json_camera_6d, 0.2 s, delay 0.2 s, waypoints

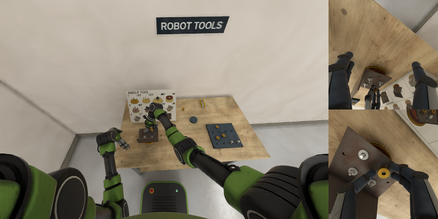R -103 169 903, 0 62 79, 68 -58 45, 32, tips 0 -25 145, 12 24 147, -12 24 147. L -305 224 829, 22 49 84, -50 -68 53, 126, tips 0 75 145, 12 -74 147, -12 -74 147. Base. Head 0 52. Camera 887, 0 -62 -79
{"right": {"position": [-0.103, 0.169, 0.903], "rotation": [-0.736, -0.533, 0.418, 0.678, -0.581, 0.451], "gripper": 0.032, "thumb": [0.000, -0.025, 0.145], "index": [0.012, 0.024, 0.147], "middle": [-0.012, 0.024, 0.147]}, "left": {"position": [-0.305, 0.224, 0.829], "rotation": [-0.835, 0.542, -0.097, -0.504, -0.679, 0.534], "gripper": 0.126, "thumb": [0.000, 0.075, 0.145], "index": [0.012, -0.074, 0.147], "middle": [-0.012, -0.074, 0.147]}, "base": [0.000, 0.000, 0.000], "head": [0.001, 0.901]}

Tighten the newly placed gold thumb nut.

{"right": {"position": [-0.104, 0.169, 0.902], "rotation": [-0.951, -0.242, 0.192, 0.309, -0.748, 0.587], "gripper": 0.032, "thumb": [0.000, -0.025, 0.145], "index": [0.012, 0.024, 0.146], "middle": [-0.012, 0.024, 0.147]}, "left": {"position": [-0.306, 0.224, 0.829], "rotation": [-0.831, 0.548, -0.095, -0.506, -0.675, 0.537], "gripper": 0.126, "thumb": [0.000, 0.075, 0.145], "index": [0.012, -0.074, 0.147], "middle": [-0.012, -0.074, 0.147]}, "base": [0.000, 0.000, 0.000], "head": [-0.014, 0.897]}
